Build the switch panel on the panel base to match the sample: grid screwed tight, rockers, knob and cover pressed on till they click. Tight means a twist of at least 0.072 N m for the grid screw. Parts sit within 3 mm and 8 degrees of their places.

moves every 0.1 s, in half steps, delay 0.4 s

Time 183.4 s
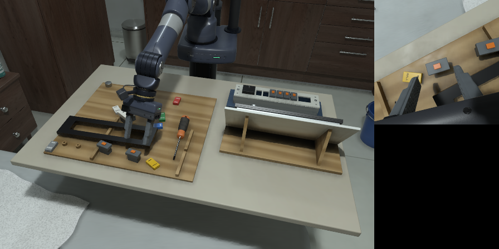C540 R460660420480588457410500543056e495586523

R494518493
hold
hold
R499498502500500500460
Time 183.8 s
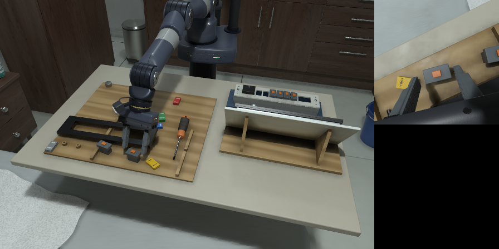C540 R458668416483590460408500539056e493600520

R499498502500500500460
R501500503500500500460
R501500503500500500460
R501500503500500500490
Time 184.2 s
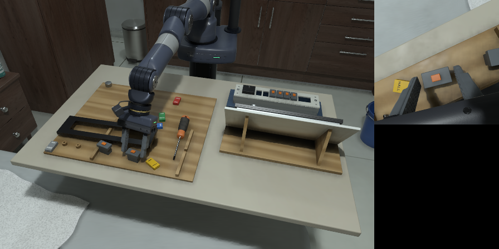C540 R457669416483590460408500539052e493605519

R501500503500500500490
R501500503500500500490
hold
hold
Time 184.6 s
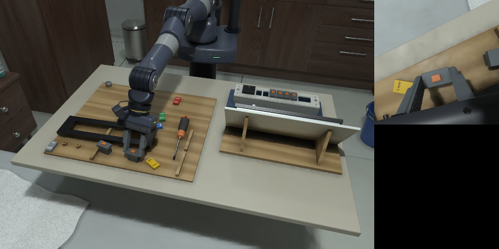C540 R457669416483590460408500539043e493605519

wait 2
R501468503
R502434505500504500500
R512408520501516496500
R525408536505528493500
R538434552507530494500
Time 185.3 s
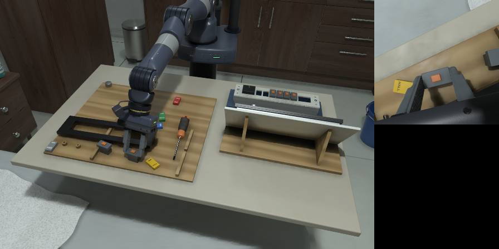C540 R457669416483590460408500539043e493605519

R548468564506528496500
R556486576505526498500
R565494586504528495500
R571500593504528495500
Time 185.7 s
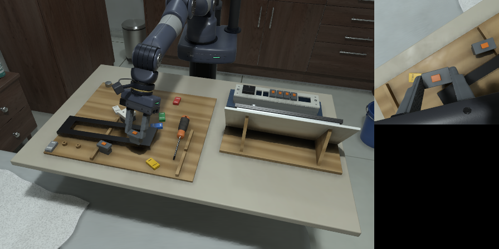C540 R461651420480591464414502552043e495591522

R576502597505530498500
R576500595505530498500
R579500594505530498500
R581502588505532498500
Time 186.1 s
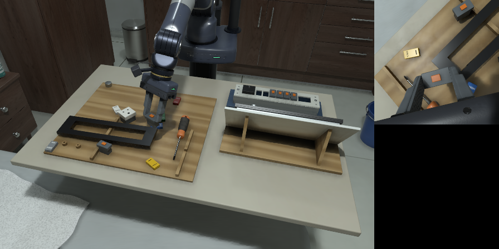C540 R474649437476593471427502568043e503568530

R588502582504532500500
R593502576504532500500
R597500571502532501500
R600502563502532501500
